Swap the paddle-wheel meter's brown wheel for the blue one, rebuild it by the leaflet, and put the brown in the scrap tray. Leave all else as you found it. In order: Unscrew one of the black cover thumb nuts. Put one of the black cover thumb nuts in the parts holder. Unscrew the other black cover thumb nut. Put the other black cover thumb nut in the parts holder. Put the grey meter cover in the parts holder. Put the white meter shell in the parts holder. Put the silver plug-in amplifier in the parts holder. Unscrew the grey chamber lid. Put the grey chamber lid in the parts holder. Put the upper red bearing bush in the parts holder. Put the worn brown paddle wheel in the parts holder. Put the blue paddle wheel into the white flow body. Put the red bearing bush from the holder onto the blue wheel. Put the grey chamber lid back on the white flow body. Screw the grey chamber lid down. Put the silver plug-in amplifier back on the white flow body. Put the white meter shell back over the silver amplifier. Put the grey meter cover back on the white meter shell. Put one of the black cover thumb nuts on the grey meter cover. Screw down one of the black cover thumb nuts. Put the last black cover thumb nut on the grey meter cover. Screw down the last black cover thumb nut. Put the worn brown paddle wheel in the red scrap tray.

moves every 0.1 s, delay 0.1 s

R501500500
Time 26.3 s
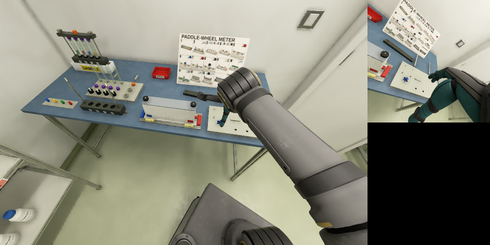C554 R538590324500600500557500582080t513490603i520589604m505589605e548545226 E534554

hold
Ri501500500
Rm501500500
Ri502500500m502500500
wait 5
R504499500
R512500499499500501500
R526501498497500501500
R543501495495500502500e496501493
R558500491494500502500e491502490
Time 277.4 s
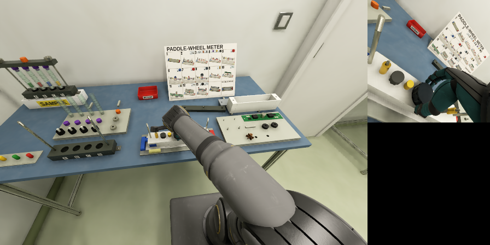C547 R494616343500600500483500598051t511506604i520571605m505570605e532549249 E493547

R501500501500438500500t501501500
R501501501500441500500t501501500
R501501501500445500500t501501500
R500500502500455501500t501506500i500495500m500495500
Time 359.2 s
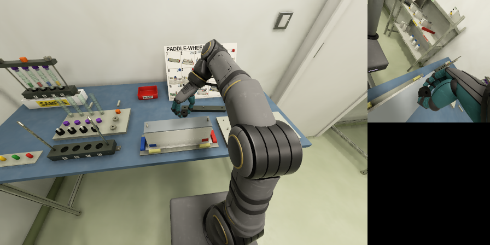C547 R496588343501600500412501452022t514522604i521556605m505556605e529550283 E493547

R448500493500477501500
R448500493500477501500
R451499493500478501500
R455500494500480501500
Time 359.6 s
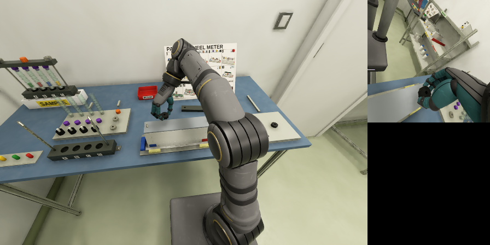C547 R477588341501600500429500430022t514522604i521556605m505556605e520554290 E493547

R464503495500483500500
R472507497500487500500
R483510498500492500500
R492511499
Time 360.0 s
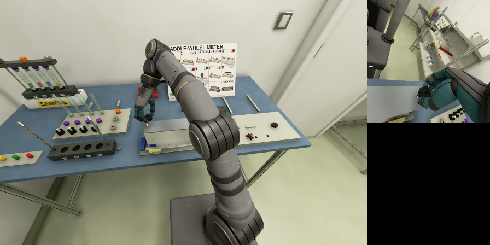C547 R465589339501600500444501417022t514522604i521556605m505556605e514560296 E493547

R498509500t500518494i498491497
R500506500500500501500
hold
hold
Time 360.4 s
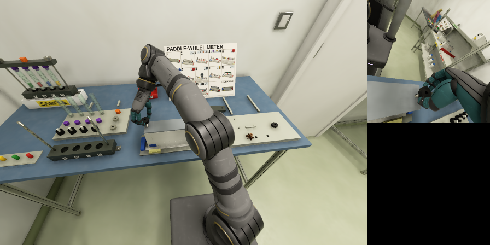C547 R463593339500600500445500416022t513521604i520556605m505556605e514559296 E493547

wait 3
R502499500
hold
hold
R502500501
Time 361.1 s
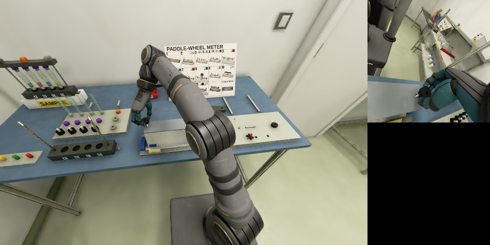C547 R464593339500600500445500416022t513521604i520556605m505556605e514559296 E493547

hold
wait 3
R501500500
R502501499
R502503499
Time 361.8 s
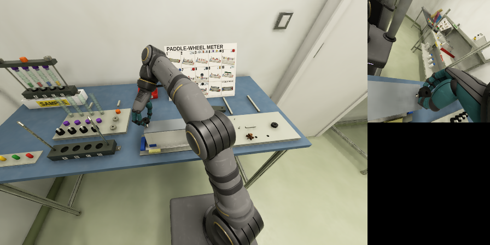C547 R464593339500600500445500416022t513521604i520556605m505556605e514559295 E493547

R501504500
R501506500
R501506501
R501506500
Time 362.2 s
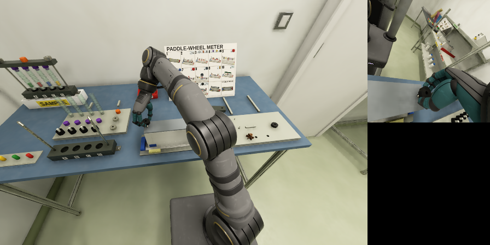C547 R464595339500600500445500416022t513521604i520556605m505556605e514559295 E493547

R501506500
R501506500
R501505500
R501503501
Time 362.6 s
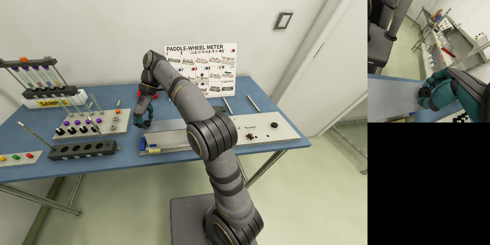C547 R464597339500600500445500416022t513521604i520556605m505556605e514558295 E493547

hold
hold
Rt500512498i499494499m501494498
Rt500503500i500499500m500498500
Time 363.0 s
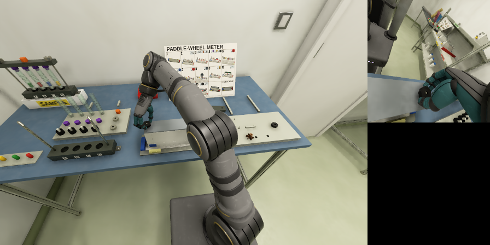C547 R464597339500600500445500416022t513521604i520556605m505556605e514559295 E493547

Rt500499500i500501500m500501500
Rt500499500i500501500m499501500
Rt500498500i500502500m500502500
Rt500498500i500502500m500502500
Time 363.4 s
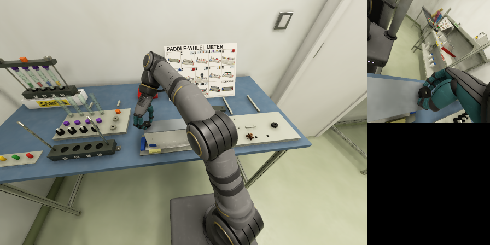C547 R464597339500600500445500416026t513519605i520558605m504558605e514559295 E493547

Rt500495500i500506500m500505500
Rm501505500
Rt500497500
hold
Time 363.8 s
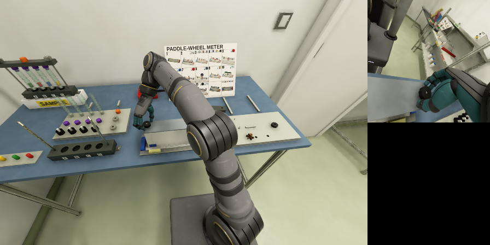C547 R464598339500600500445500416035t512515605i520563605m505563605e514559295 E493547

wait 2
R500499501t500505500i500496500m500496500
Rt500506500i500495500m500495500
R500499501500503500500t500506500i500495500m500495500
R500499501500513500500t500505500i500495500m500495500
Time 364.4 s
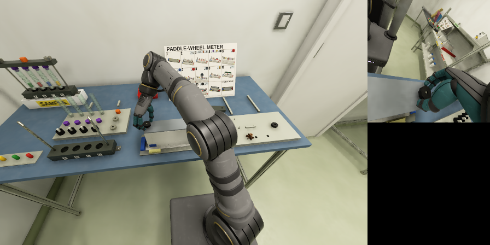C547 R464597339500600500445500416028t513519605i520560605m505560605e514559295 E493547

R500499501500527500500t500505500i500495500m500495500
R500499501500545500500t500499500i499500500m500495500
R501500500500559500500t501506499i499497499m500498499
R502500500500567500500t502514496i498494498m500495497
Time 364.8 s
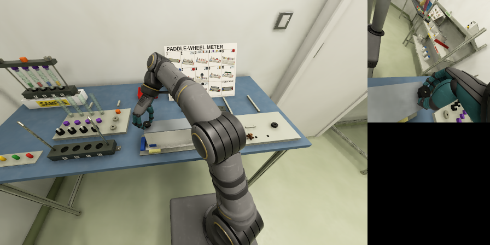C547 R464597339501600500420501440025t512520605i520558606m505557606e520553286 E493547

R502499500500569500500t503521493i499490497m499493496
R501499500500569500500
R501499500501569501500t504519494i499490497m500491497
R500499500501567501500m500492498
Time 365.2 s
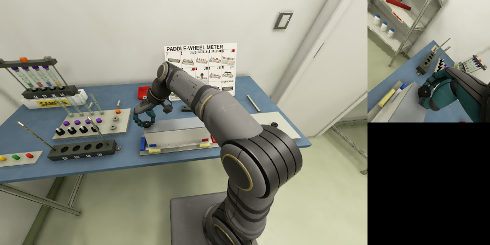C547 R464598339501600499401501517021t511523604i521558605m505556604e532547270 E493547

R500498500501565501500
R499499500501563500500
R499499500501563500500
R498499500501565499500
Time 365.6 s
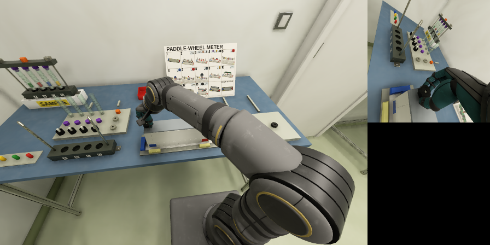C547 R464598339500600499441501581021t510523604i521557605m505556605e535547263 E493547

R498499501501567500500t506519494
R498498501501569499500
R499498502502570500500
R499499502501570499500
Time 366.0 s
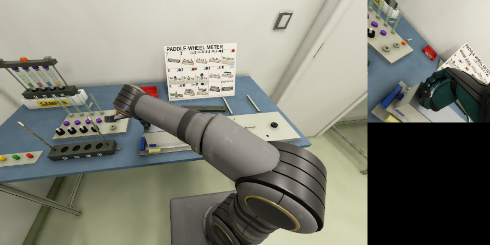C547 R464598339500600499525501597021t510522604i521557605m505556605e526548271 E493547

R499499502501570499500t506516495i498491498m500494497e449520540
R499499502500561499500t502507498i499496499m500498499
R499499501501548499500t500499500i500501500m500501500
R500499501501521499500m500501500
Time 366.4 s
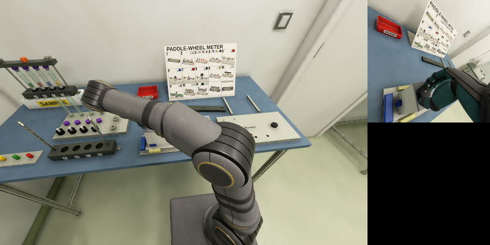C547 R464597339499600500580501560022t510522604i520558605m505556605e512554283 E493547

R501500501500495499500t501498500i500502500m500501500
R501499501500467500500t501498500i500502500m500502500
R501499501499448500500t501496500i500505500m500504500
R501499501500436500500t502495500m501506500
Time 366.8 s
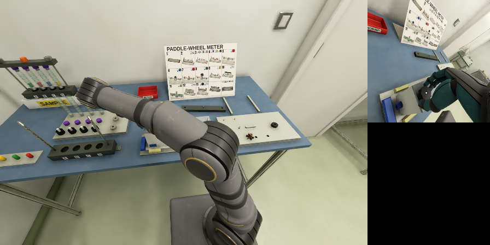C547 R464598339499600500575500567028t510518604i521560605m504559605e516552279 E493547

R501499500500431500500t502496500m501504500
R501499500500430500500t502498500
R502499500500430500500
R502499501500432500500
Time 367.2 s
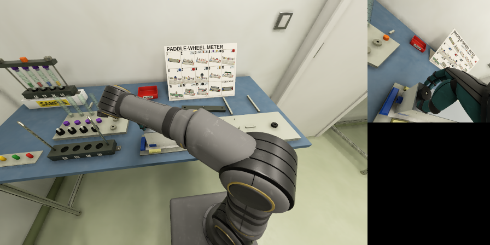C547 R464598339500600499504501600036t512515604i521563605m505563605e531547267 E493547

R502499501501435501500
R501498502500436501500
R501498502500437502500
R500498503500436501500i499500500
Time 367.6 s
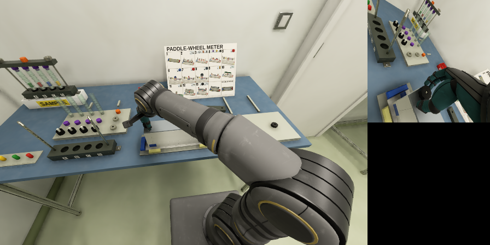C547 R464598339501600500433501575036t512515604i521563605m505563605e536547264 E493547

R500499502500434501500
R499499501499431501500
R499499501499430501500
R499499501499429501500
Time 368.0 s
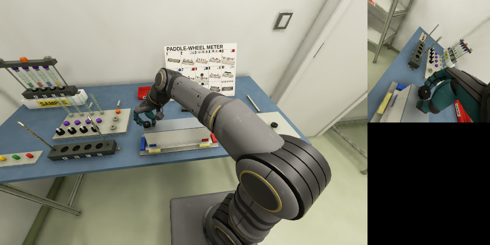C547 R464598339502600500400502507036t512515604i520564605m505563605e528548275 E493547

R500499501499429501500
R500500500498434501500
R501500500498446500500
R501500500498462500500
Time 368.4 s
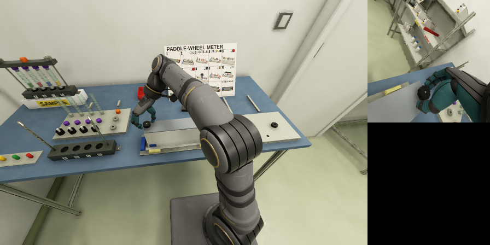C547 R464597339500600501426501433036t512515604i520564605m505563605e517556291 E493547

R501500500499479500500
hold
hold
hold
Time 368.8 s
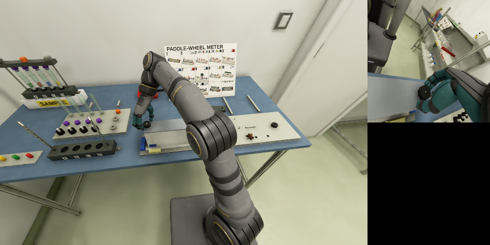C547 R464597339500600500445500416036t512515604i520564605m505563605e514559295 E493547

R501499501500511500500t501502500i500499500m500498500
R501499501500524500500t501505500i500496500m500495500
R501499500500543500500
R501499500500556500500t500504500i500496500m500495500
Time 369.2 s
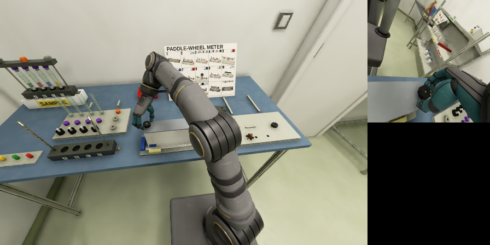C547 R464597339500600500427500431030t513518604i520561605m505560605e517555291 E493547

R502499500500566500500t500504500i500496500m500495500
R502499500500569500500i500496500m500495500
R502499500500570500500t500498500i500501500m500497500
R501499500501569500500t501505499i500498500m500497499
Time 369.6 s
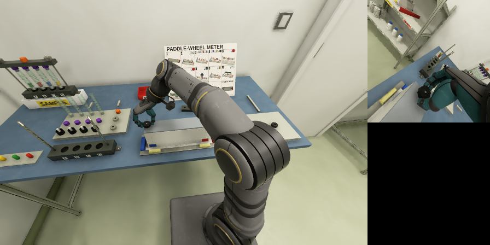C547 R464598339501600499400501503025t512519604i520558605m506557606e529548274 E493547

R501499500501567500500t502513497i499495499m499493497
R501499500501565501500t502519495i499491498m499491496
R500499500501563501500m499490496
R500499500501563500500t502518495i499491497m500489496
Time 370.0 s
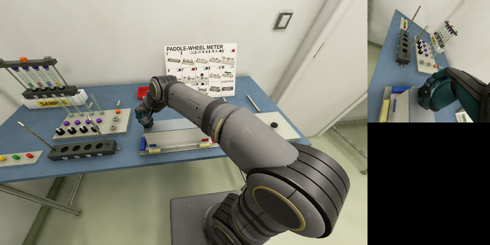C547 R464598339500600498431501572023t512522604i520557605m505556605e536547264 E493547

R500499501501564499500t502517495
R500499501501567499500i499491498
R500499501502569499500
R500499501502570499500
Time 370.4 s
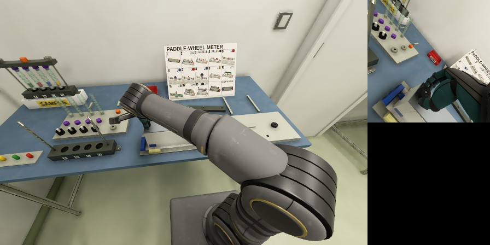C547 R464598339500600498501502600022t511521604i520557605m506556605e530547267 E493547

R499499502501570499500
R500499502501570499500i499492498m499491497e450519541
R500499502501563499500t502509498i500497499m500495498
R500499501501551499500t501500500i500501500m501500500
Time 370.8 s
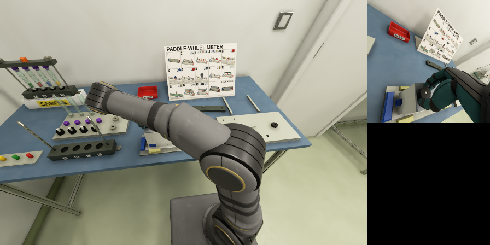C547 R464597339499600500578500563023t510521604i520556605m505556605e515552280 E493547

R500499501500527499500t501499500i500502500m500501500
R500499501500501499500t502499500i500502500m500501500
R501499501499473499500t502498500i500502500m500501499
R501499501500451500500t501497500i500504500m500503499
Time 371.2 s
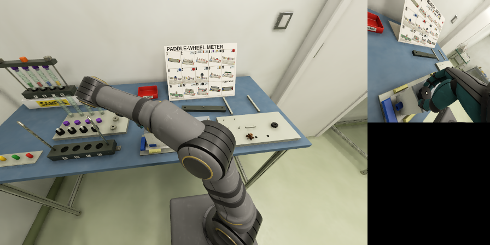C547 R464597339500600500581500558027t511518604i520559605m506559606e512554282 E493547

R502499500500437500500t501495500i500505500m500506499
R502499500500432500500t501496500m500505500
R502499499500430500500t501498500
R501500500500430500500t501500500
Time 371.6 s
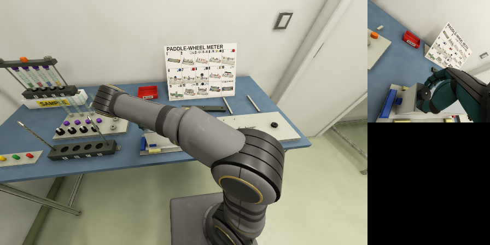C547 R464598339500600499519501598036t512514604i520563605m506564605e527548270 E493547

R501499500500432501500
R501499501500434501500
R501498502500436501500
R501498502500437501500
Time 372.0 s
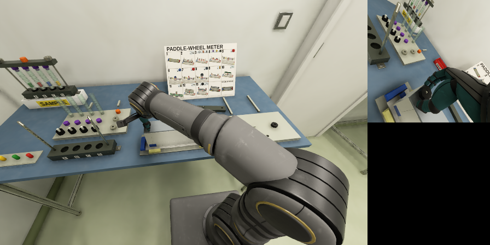C547 R464598339501600499443501582036t512515604i520563605m506564605e536547263 E493547

R500498502500436501500
R500499502500434501500
R500499502499431501500
R500499502499430502500
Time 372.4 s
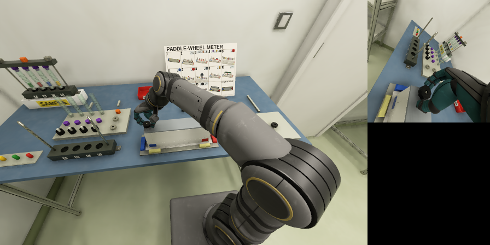C547 R464598339502600500402502521036t512515604i520563605m506564605e532547270 E493547

R499499501499429501500
R500499501499430501500
R500500500499433501500t500504500i500497500m500496500
R501500501498444501500t500505500i500495500m500495500
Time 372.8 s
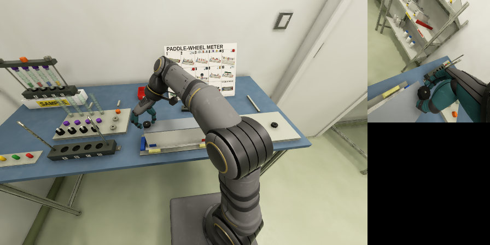C547 R464597339500600501423501436033t513516604i520562605m506562605e520553287 E493547

R501500500498461500500
R501500500499489500500t500504500i500495500m500495500
R501500500500516500500t500503500i500501500m500495500
R501500500500542500500t500503500i500501500
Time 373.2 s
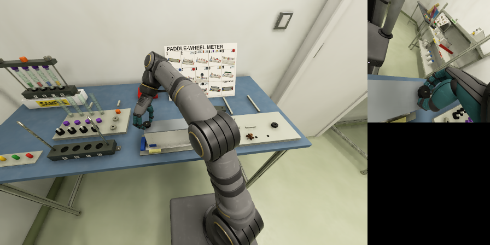C547 R464597339500600500435500424026t512520604i520559605m506558605e516557292 E493547

R501499500500558500500t500501500i500498500m499500500
R502499500500567500500t502508498i500494499m499497498
R502499500500570500500t503515496i499491498m499493497
R502499500500570500500t504518495i499491498m500492497
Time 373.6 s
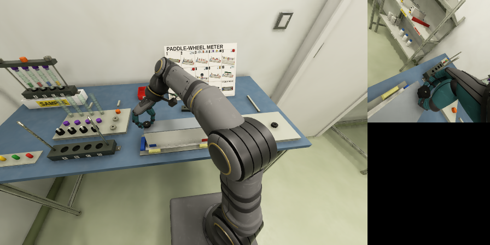C547 R464598339501600500401501486023t511521604i520558605m505557605e526549277 E493547

R501499500500569501500t504518495i499490498m500492498
R500499499501567501500
R500499499501565501500i498489497
R499499499501564501500m500492497
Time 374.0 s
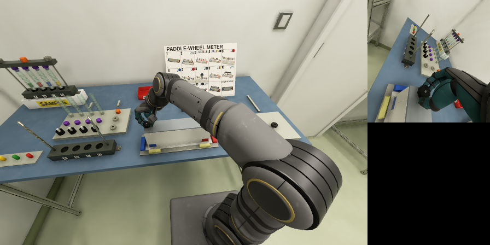C547 R464598339501600499421501561022t511522604i521557605m505556605e535547265 E493547

R499499500501563500500
R499499500501565500500
R498499501501567500500
R498498501501570500500
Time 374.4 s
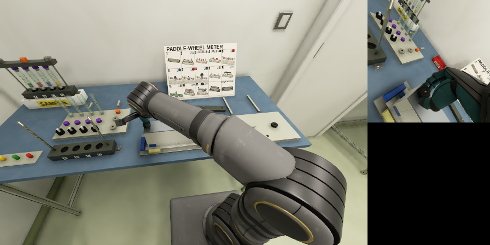C547 R464598339500600499494502600021t511522604i520557605m505555605e532547265 E493547

R498498501501570500500
R499499502501571500500t506518495i499491498m500493498e454513540
R499499502501570499500
R499499502501561499500
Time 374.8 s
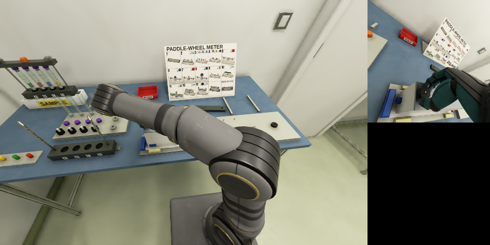C547 R464598339499600499562502579022t510522604i520557605m505555605e518551278 E493547

R499499501501548499500
R500500501501530499500
R500500501500516499500
Rt506518495i498489497
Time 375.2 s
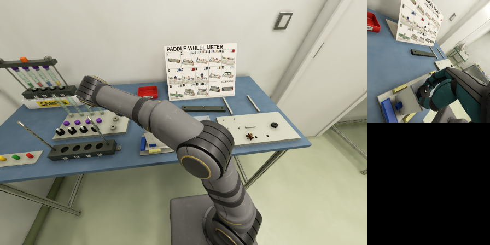C547 R464598339500600500589500545021t511522604i521557606m506555605e509556285 E493547

hold
hold
R501500501
hold
